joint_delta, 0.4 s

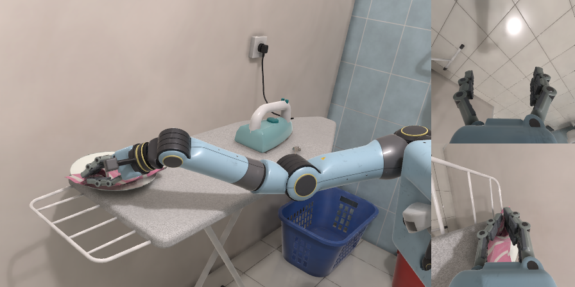R joints 83 -15 37 -36 -60 141, 875 -152 936, 80 -29 -52, 38 -43 82, 3. L joints 27 0 95 0 -112 0, 501 241 587, 0 0 -100, 0 100 0, 104. Torso joints 243. Camera 704 738 1426, -11 -91 -39, -99 7 12

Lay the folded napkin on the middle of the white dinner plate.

R500520497530519465497
